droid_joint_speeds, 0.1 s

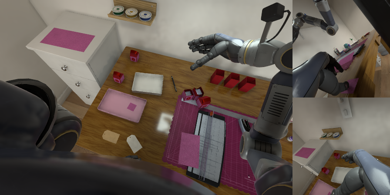R joints 26 45 -31 112 64 -91 56, 449 -21 1158, -22 78 -58, 98 19 -11, 96, tips 15 -12 123, 21 106 124, 4 106 125, -13 107 122, -28 104 102. L joints -12 -59 1 88 123 -62 -155, 76 37 780, 33 -58 -75, -37 65 -66, 16, tips 15 -24 125, 15 -67 125, 6 -44 74, -10 -40 66, -22 -39 60. Torso joints 630. Camera 92 21 1471, 44 15 -89, 32 -95 0

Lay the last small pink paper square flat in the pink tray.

[0.00, 0.00, 0.00, 0.00, 0.00, 0.00, 0.00, 0.00, 0.000, 0.000, 0.000, 0.000, 0.000, 0.000, 0.000, 0.000, 0.000, 0.000, 0.000, 0.000, 0.000, 0.000, 0.000, 0.04, 0.10, 0.09, -0.50, 0.31, -0.78, -0.39, 0.81, -0.001, -0.016, -0.003, 0.000, 0.000, 0.000, 0.000, 0.000, 0.000, 0.000, 0.000, 0.000, 0.000, 0.000, 0.000, 0.000]
